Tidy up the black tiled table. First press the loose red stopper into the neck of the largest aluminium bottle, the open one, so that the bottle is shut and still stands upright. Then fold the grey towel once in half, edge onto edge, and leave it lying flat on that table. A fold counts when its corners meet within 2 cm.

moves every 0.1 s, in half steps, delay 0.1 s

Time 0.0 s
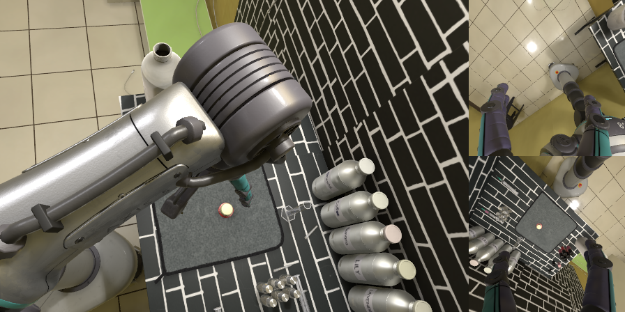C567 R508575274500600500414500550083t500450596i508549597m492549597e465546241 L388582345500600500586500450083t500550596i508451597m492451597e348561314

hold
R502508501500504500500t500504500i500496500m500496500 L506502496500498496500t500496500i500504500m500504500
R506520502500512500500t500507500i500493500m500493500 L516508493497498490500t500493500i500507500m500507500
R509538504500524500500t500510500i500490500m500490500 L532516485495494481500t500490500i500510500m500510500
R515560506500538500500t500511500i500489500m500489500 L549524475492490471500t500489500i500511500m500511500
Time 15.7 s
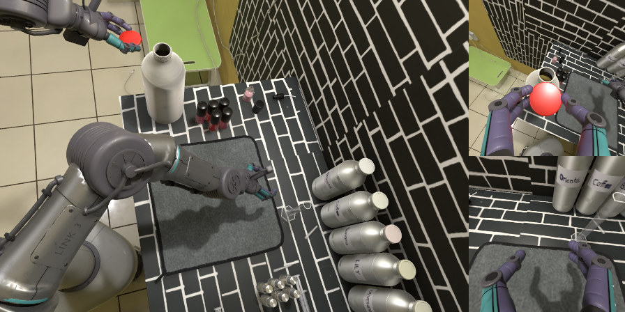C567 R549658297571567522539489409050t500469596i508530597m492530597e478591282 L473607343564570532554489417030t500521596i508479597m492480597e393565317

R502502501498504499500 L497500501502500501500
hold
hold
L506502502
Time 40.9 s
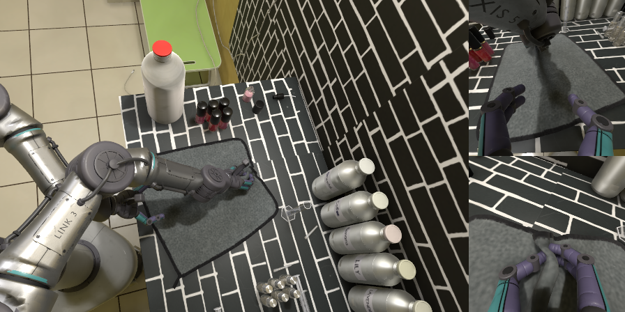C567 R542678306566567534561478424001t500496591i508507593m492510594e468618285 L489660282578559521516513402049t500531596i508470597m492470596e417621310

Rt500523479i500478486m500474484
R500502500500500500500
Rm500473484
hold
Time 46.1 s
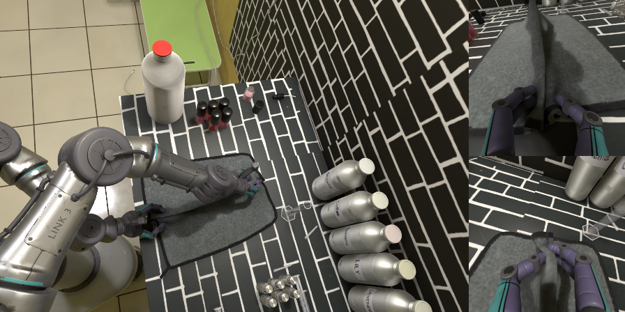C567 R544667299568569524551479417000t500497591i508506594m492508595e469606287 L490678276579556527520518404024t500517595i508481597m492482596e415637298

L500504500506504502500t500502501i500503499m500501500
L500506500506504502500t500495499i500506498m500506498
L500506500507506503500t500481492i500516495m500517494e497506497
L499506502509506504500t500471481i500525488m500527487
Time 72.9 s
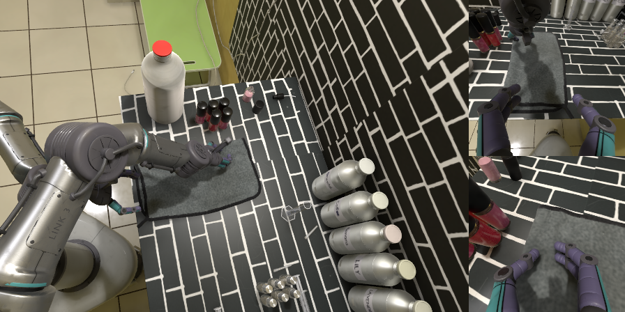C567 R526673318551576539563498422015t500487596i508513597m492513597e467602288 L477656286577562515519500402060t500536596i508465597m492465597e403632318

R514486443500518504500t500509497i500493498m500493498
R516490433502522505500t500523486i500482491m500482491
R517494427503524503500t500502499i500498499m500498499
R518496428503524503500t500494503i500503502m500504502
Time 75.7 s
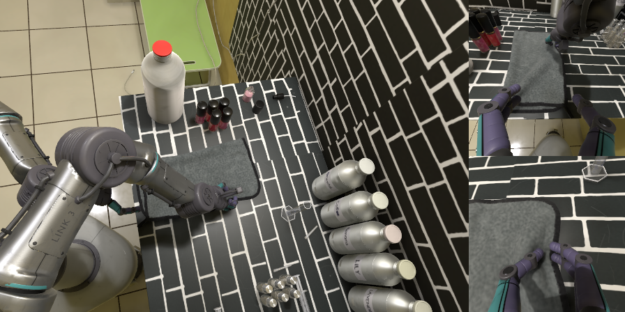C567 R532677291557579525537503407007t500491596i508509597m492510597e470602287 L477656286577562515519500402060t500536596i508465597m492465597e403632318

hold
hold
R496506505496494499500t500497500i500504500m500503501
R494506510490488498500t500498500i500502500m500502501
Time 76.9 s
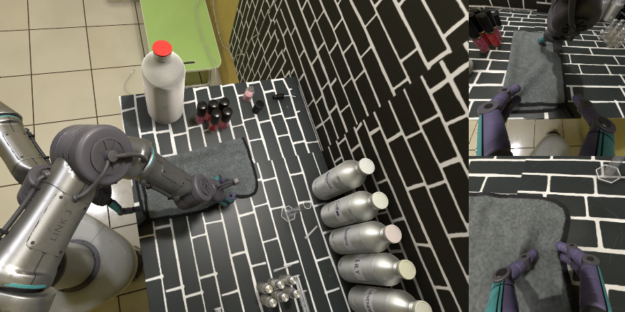C567 R530677295555580524541499409023t500484596i508515597m492520596e469602287 L477656286577562515519500402060t500536596i508465597m492465597e403632318

R496504511501500503500t500490500i500506500m500504501
R495504513i500504500m500502501
R496504511t500490500i500506500m500504501
R496504511501500503500i500504500
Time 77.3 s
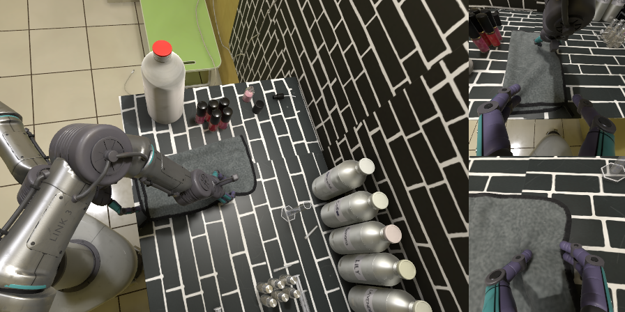C567 R529677297555580524541499409034t500477595i508520597m492524596e469601287 L477656286577562515519500402060t500536596i508465597m492465597e403632318

R496504511t500488500i500506500m500507501
R496506511499500502500t500491500i500503500m500505501
R495506513t500488500i500506500m500509500
R495506513500500504500t500490500i500503500m500507500
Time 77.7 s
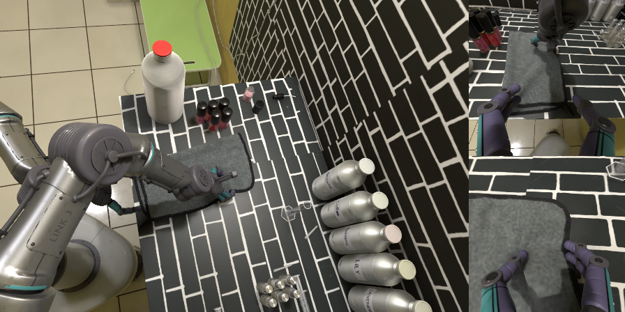C567 R528677299554581523540499409043t500472595i508526597m492527597e469600287 L477656286577562515519500402060t500536596i508465597m492465597e403632318

R496506511t500486499i500506500m500511500
R496506509t500483498i500507500m500514499
R497504507t500482497i500510500m500517499
R499504502t500493500i500511500m500519498
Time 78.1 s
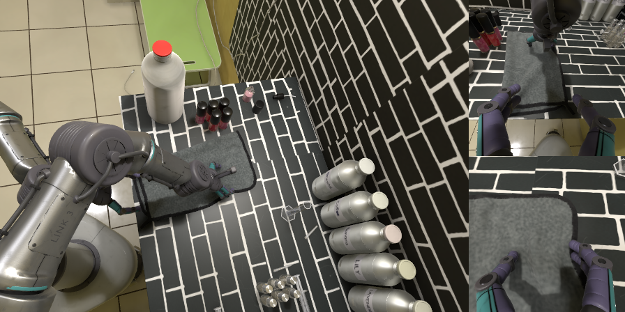C567 R527677301553582523540500409060t500461595i508531597m492533596e469599287 L477656286577562515519500402060t500536596i508465597m492465597e403632318

Rt500497502i500512500m500520496
Rt500498502i500512499m500518494
Rt500497501
Rt500497500m500505498
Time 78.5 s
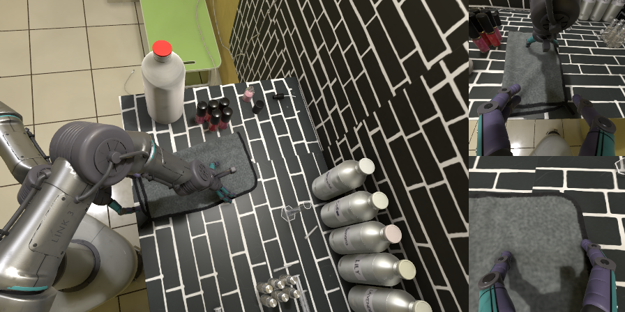C567 R527677302553582523540500409083t500452596i508546597m492558592e470599287 L477656286577562515519500402060t500536596i508465597m492465597e403632318

Rt500498500i500502500m500493504
Rm500489506
R500500500498498499500m500490505 Li500502500m500502500
R498500499496494499500 L499500502t500496500i500506500m500505500
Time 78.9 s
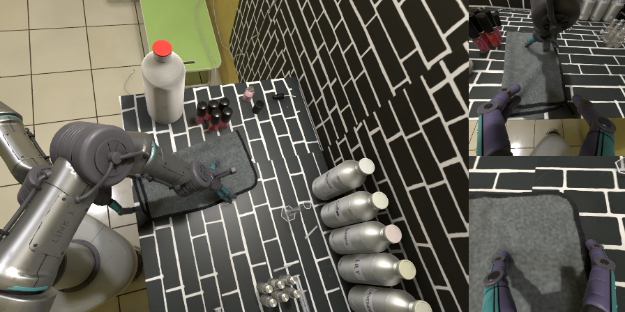C567 R527677302552582524540500409083t500449596i508549596m492554595e470599287 L477656286577562515519500402060t500536596i508465597m492465597e403632318

R498498499493490497500 L498500506t500492500i500509500m500508500
R498498499487484495500 L496500509t500490500i500506500m500505500
R497496497485480494500t500501501 L495500513i500505500m500505500
R497498497487482495500t500502501 L493500517t500501500i500504500m500505500
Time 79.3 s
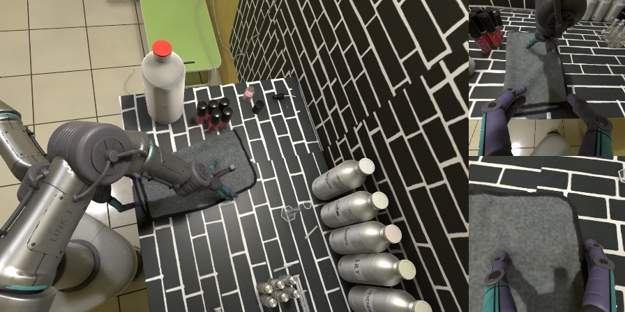C567 R527677302552582523547495412083t500448595i508549597m492550596e469599287 L477656287577562515519500402047t500530596i508472596m492471597e402632318

R499500497491486496500 L493498519t500502500
R500500494494492498500t500503501 L493498519t500500501
R504502491496496499500t500504501 L493500519t500496500i500502500m500502500
R508502486t500504502 L492500520t500484497i500511498m500511498
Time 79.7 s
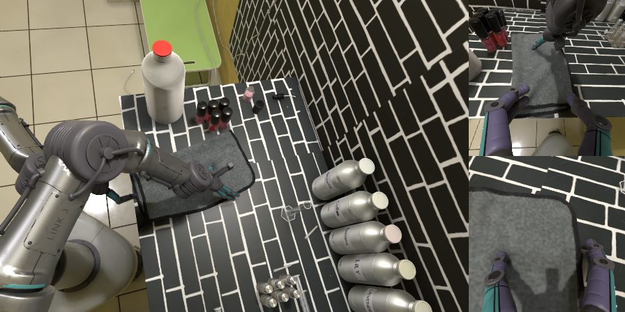C567 R527676301552582524556489418083t500447595i508549597m492550596e467600288 L475656292577562515519500402042t500528596i508475597m492475597e400631321

R512502481t500505502 L493500519t500498500i500501500m500501500
R513502477 L493500519t500501500m500499500
R513502479t500506502 L494500519i500495501
R509502482t500506502 L498502516
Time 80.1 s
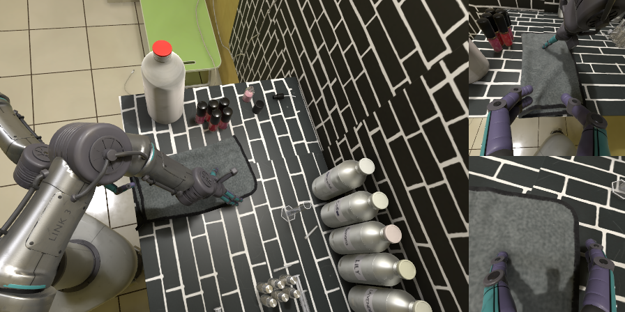C567 R529676298552582524556488418083t500448595i508549597m492550596e469600287 L473656295577562515519500402032t500522596i508479596m492479596e396630323

R508502486t500506502 L498504514
R506496491t500505502 L501504513503498499500
R501488496i500498500m500497500 L506504511
R500476500t500505500i500494500m500494500 L507506509502498501500
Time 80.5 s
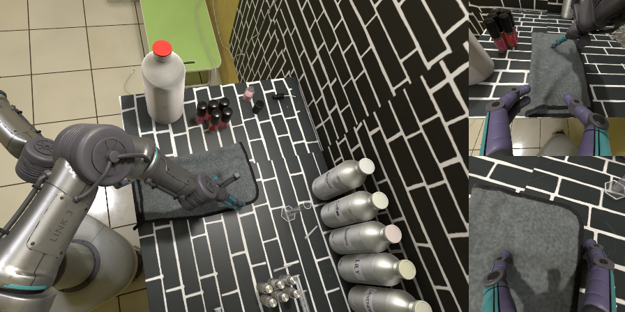C567 R530675295552582524556488418083t500452597i508549597m492550596e470600287 L473657299577561516520501402037t500525596i508476597m492476597e395629325

R500466504501502498500t500507499i500491500m500491500 L505506509
R505466515501506496500t500509499i500490500m500490500 L505506509
R508470527505508493500t500509499i500489500m500489500 L507506509502498501500e499506497
R511476541508512490500t500508500i500489500m500489500 L507506509
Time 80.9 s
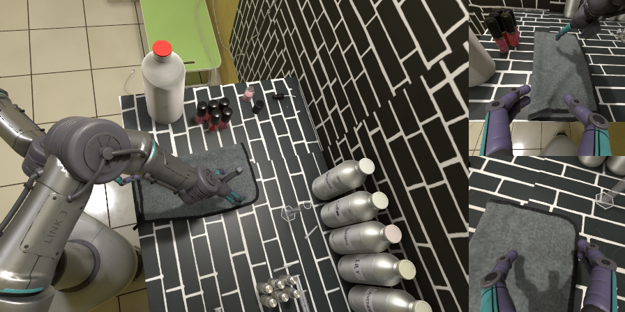C567 R531669297554581523553488416067t500461596i508539597m492540597e469595287 L475659301577562517520502402037t500525596i508476597m492476597e395629324

R512478550509516489500t500506500i500488500m500488500 L507506509502498501500
R513480553511516489500t500505500i500490500m500489500 L506506511
R511480552511516489500t500505500i500495500m500495500 L507506509502500501500
R510482549508516490500t500506500i500496500m500496500 L507506509502498501500
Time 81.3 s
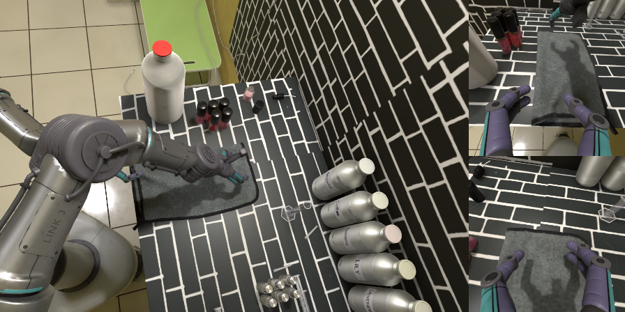C567 R534664308563574522543490410048t500468596i508527597m492527597e468594287 L476660304576562519521503402037t500525596i508476597m492476597e396630324

R509486547507514492500t500499500i500499500m500499500 L507506509
R505492541505508493500t500508499i500489498m500489498 L505508509502498501500
R499498534503504497500t500499500i500499500m500499500 L505506509
R494502530t500503500 L505504509503500499500
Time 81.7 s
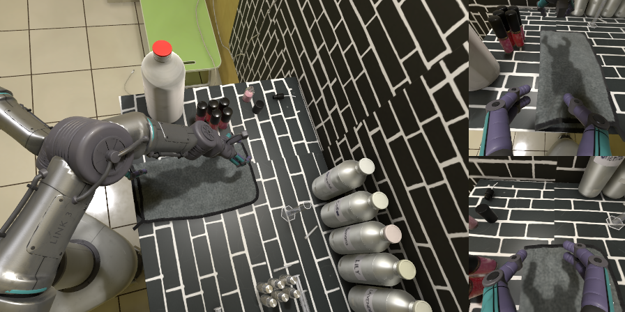C567 R535662318569570520535492407038t500473596i508521596m492522596e470596286 L478662306576562521523504403037t500525596i508476597m492476597e396630323

R494502526501500498500t500501500 L505504509
R494502519 L504504506
R495502513
hold
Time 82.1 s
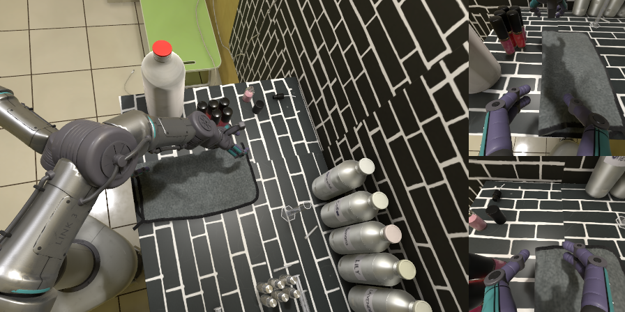C567 R534662323569569520534492406038t500474596i508524597m492524597e471598286 L479662307576561521523505403037t500525596i508476597m492476597e397630323

R499500502 L500500500
L500500500500498500500
hold
hold
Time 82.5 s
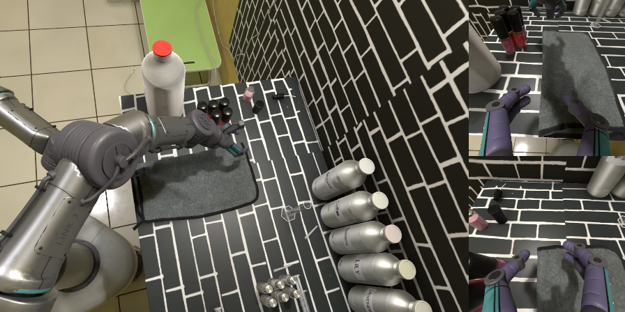C567 R534663323569569520534493406038t500475596i508524597m492524597e471598286 L479663307576562522523505403037t500525596i508476597m492476597e397630323

R496510499496496499500 L499512497
R494524500492492499500 L497526497
R494540500488486497500 L495540496
R494548500486482497500 L496548494498498499500
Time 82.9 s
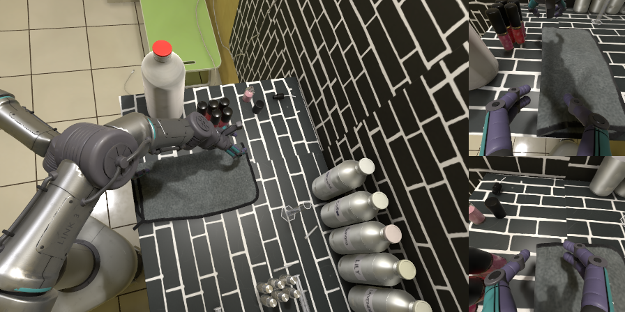C567 R533666323569570520538489408038t500475596i508524597m492524597e471600286 L478666307576561522524505403037t500525596i508476597m492476597e397631322

R494544500489486496500 L496544494
R496536499491492496500 L497534497e495524485
R496526500 L498526499
R498518499500498500500 L500520500
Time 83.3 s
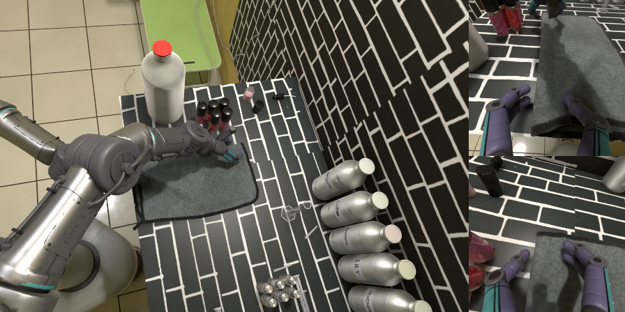C567 R532675323569569520546480413038t500475596i508524597m492524597e471608286 L478675306576561522524504403037t500525596i508476597m492476597e396637319

R500512500 L500512500
R500510500 L501508498
L501506498
R501506498497500501500t500501500i500498500m500498500 L500506500t500499500i500502500m500502500
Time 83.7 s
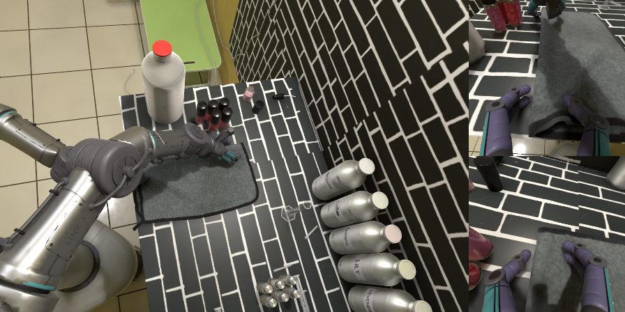C567 R532677323569569522546481413037t500476596i508524597m492525597e472611285 L478677306576561522524504403037t500524596i508476597m492475596e396638318

R501506498494496500500t500504500i500497500m500497500 Lt500496500i500503500m500503500
R501506496492494499500t500515497i500488498m500488498 Lt500484496i500512498m500512498
R501506496490492498500t500527489i500478493m500478494 L500506500501502503500t500472488i500522493m500523494
R501506496488490497500t500530484i500475490m500474491 Lt500469483i500525490m500528490
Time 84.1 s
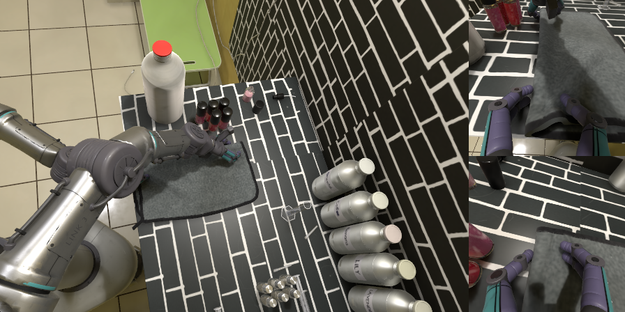C567 R532677323569569521549477416025t500483595i508518596m492520596e472611285 L478677306576561522524505403026t500517595i508482596m492476596e396638318

R500502500486486497500t500530475i500472483m500469483 L501504498501502503500t500471476i500528484m500535483
R500502500484486496500t500522483i500477487m500473486 L501504498502502501500t500480485i500522488m500527486
R500502500486488497500 L501502498502502501500
R500502500491490496500t500521483 L498502499502502501500i500522487
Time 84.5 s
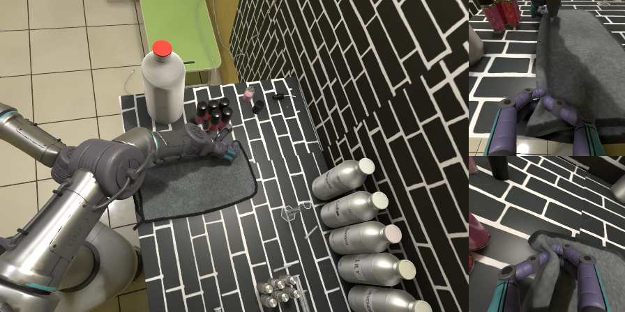C567 R532678323569569521556467424000t500498589i508508593m492509594e473611285 L478678306576561522522507403000t500501588i508493593m492491593e396638318

R500502500494494498500t500521482i500476485m500475485 Lt500481484i500522486
Rt500521483i500476486m500476486 Lt500481485i500522487m500523487
Rt500520485i500478487m500477487 Lt500483488i500519489m500521489
Rt500521483i500476486m500476486 Lt500481486i500521487m500523488
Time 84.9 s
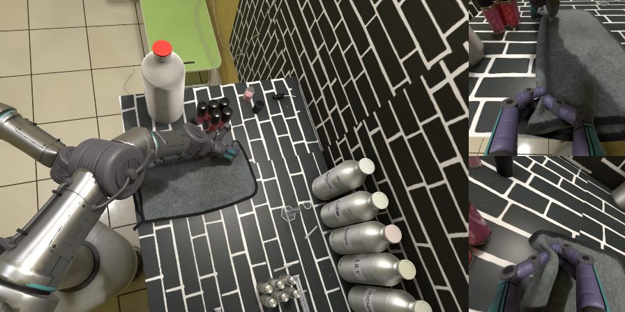C567 R532678323569569521558464427000t500498590i508508594m492509595e473611285 L478678306576561522522508403000t500501589i508494594m492492594e396638318

Rt500522480i500475484m500475484 Lt500479482i500524484m500525485
R502504501t500523479i500474483m500474483 L502504501t500478480i500525482m500526483
hold
hold
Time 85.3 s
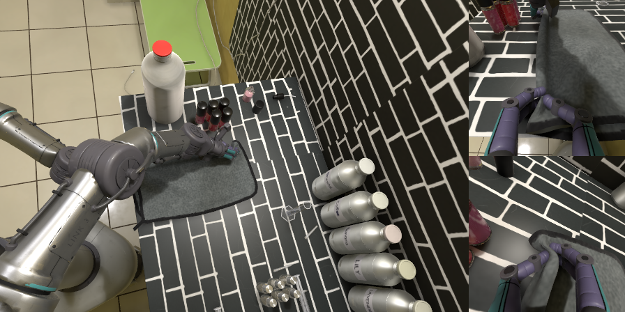C567 R532678323569569521558464427000t500498590i508508595m492509595e473611285 L477678306576561522522508403000t500501590i508494595m492491595e396638318

hold
hold
hold
L501500503t500481484i500521486m500524486
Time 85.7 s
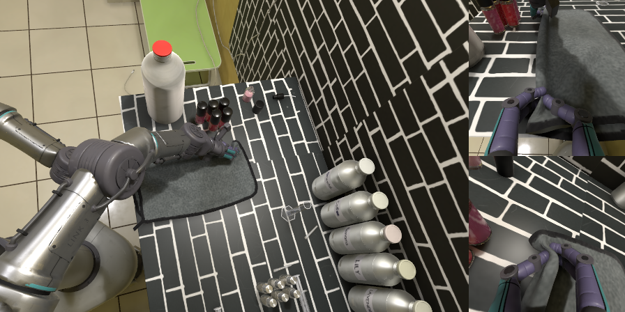C567 R532678323569569521558464427000t500498590i508508595m492509595e473611285 L477678306576561522522508403000t500501590i508494595m492491594e396638318

L500496504t500496497i500507496m500509496
L500492506t500517506i500488502m500491502
L500488506500502500500t500525506i500481502m500484502
L500486504502502501500t500528505i500478501m500481501
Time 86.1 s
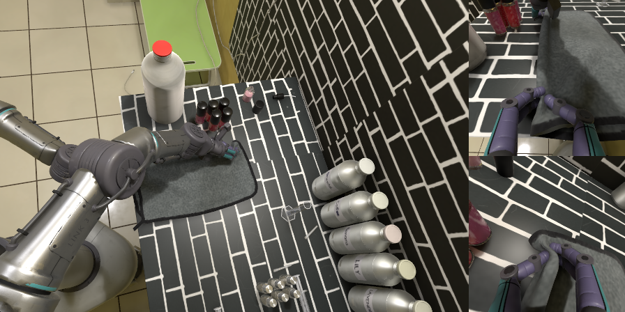C567 R532678323569569520558464427000t500498590i508508595m492509595e473611285 L477676307576562522522508403005t500506592i508491595m492489596e396637319

L499484502t500517502i500486501m500487501
L500486500t500506500i500494500m500495500
L503488499502500501500i500499500
L503492497i500501500
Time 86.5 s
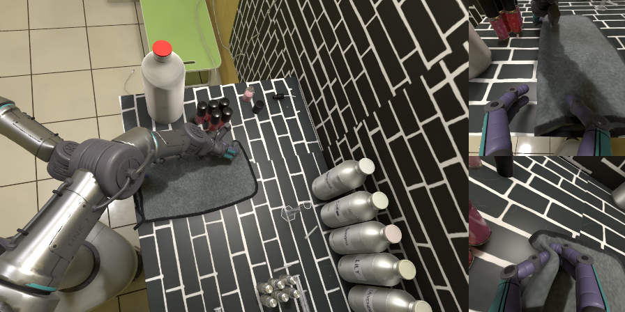C567 R532678323569569520558464427000t500498590i508508595m492509595e473611285 L477673307576562522521509403042t500527596i508474597m492474597e396635321

L503498497t500499500
L501504496
L502508494
L501512496
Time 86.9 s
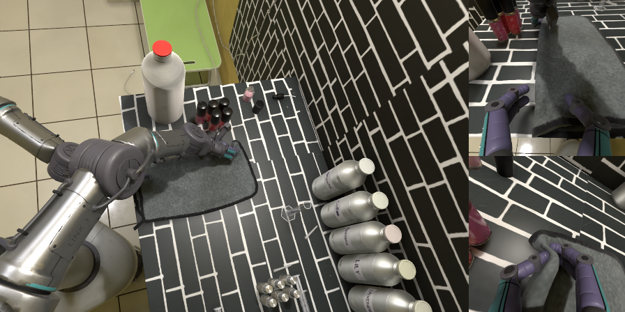C567 R532678323569569520558464427000t500498590i508508595m492509595e473611285 L478673306576562522521509403040t500526596i508475597m492474597e396635320

L501516498
L500518500
L500516500
L500512500
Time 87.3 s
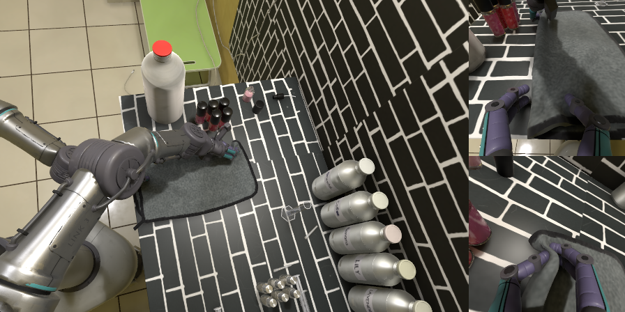C567 R532678323569569520558464427000t500498590i508508595m492509595e473611285 L478676306576562522521509403040t500526596i508475597m492474597e396636319

L500508500t500498500i500502500m500502500
L499506502502502501500i500501500m500501500
L499506502504504501500t500489499i500508499m500508499
L499506502505504504500t500499500i500501500m500501500
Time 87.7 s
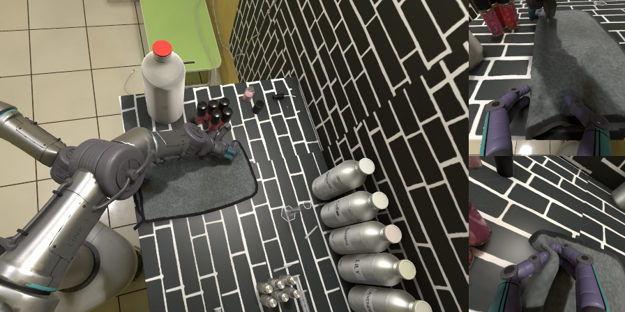C567 R532678323569569521558464427000t500498591i508508595m492509595e473611285 L478677306576561521520509402038t500525596i508476597m492475597e396637319

L499506502507504505500t500496500i500504500m500504500
L501506503507504503500t500496500i500505500m500505500
L499506502507504503500t500494501i500507500m500507500
L499506504509504504500t500491501i500505500m500505500
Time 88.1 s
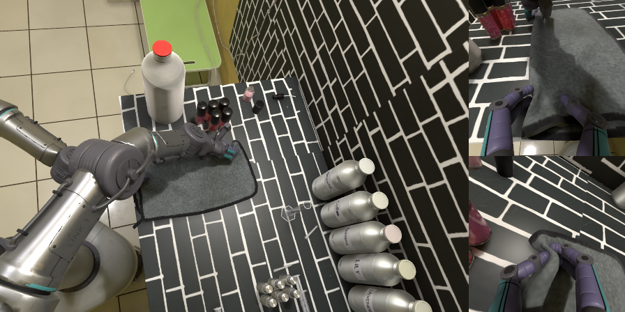C567 R532678323569569521558464427000t500498591i508508595m492509595e473611285 L478677306576561521516513402028t500521595i508481597m492481597e397636319

L500506504507504503500t500496501i500505500m500505500
L500508504506502502500t500496500i500505500m500505500
Lt500495500i500505500m500505500
L499506504501500503500i500505500m500506500
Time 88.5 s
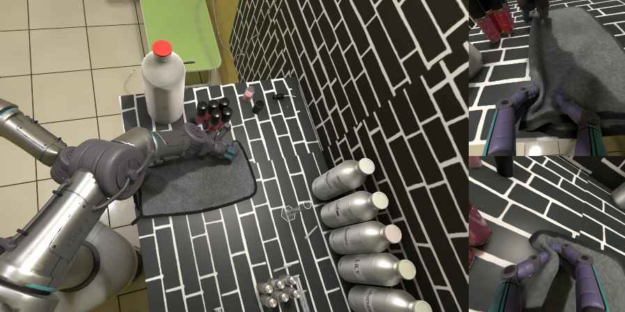C567 R532678323569569521558464427000t500498591i508508595m492509595e473611285 L478677306576561521514517402017t500514596i508487597m492485597e397635319

Li500505500m500506500
Lt500496500m500506499
Lt500484492i500513494m500515493
Lt500471479i500524486m500526485
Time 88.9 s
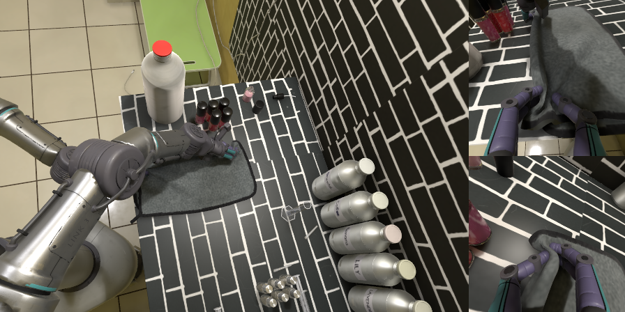C567 R532678323569569521558464427000t500498591i508508595m492509595e473611285 L478677306576561521513517402010t500511596i508491597m492488598e397635320

Lt500468470i500528480m500530479
Lt500471474i500524483m500527482
L500504500t500472475m500526483
Lt500473476i500524484m500526484
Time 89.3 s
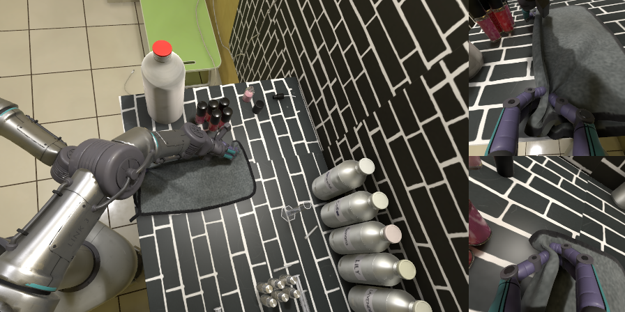C567 R532678323569569521558464427000t500498591i508508595m492509595e473611285 L478677306576561521513518402003t500507594i508494595m492491595e397635320

Lt500472473i500525482m500528482
Lt500471471i500526481m500529481
R500502500
R502498501 L500498500
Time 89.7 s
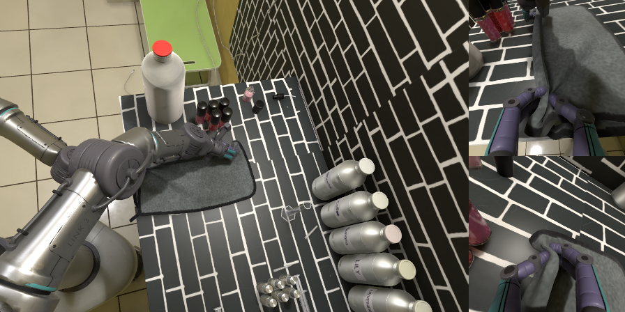C567 R532678323569569520558464427000t500498591i508508595m492509595e473611285 L478677306576561522513518402003t500507594i508494595m492491595e397635319

R502490501500498500500 L502492501496498499500
R503478499i500474482 L502480501494494498500e495500502
R502468501498498499500t500522481i500475484m500475484 L502466501493492497500e496496505
R502460501496498499500t500518487i500480489m500480489 L502458501489492496500
